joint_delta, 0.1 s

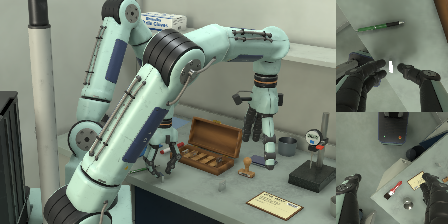R joints -30 31 8 82 -49 97 -76, 532 15 1186, 0 0 -100, 0 100 0, 152, tips 0 -92 177, 15 90 178, -15 90 178. L joints -2 11 -45 137 -25 28 166, 309 465 906, -2 -1 -100, 94 33 -2, 28, tips 0 26 176, 15 -25 178, -15 -25 178. Torso joints 530. Camera 155 -1151 1703, 10 94 -33, 99 -10 2

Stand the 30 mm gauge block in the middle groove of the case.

R499500500498499502499500 L483519473504543475469490t500492497i500506498m500506498 T499
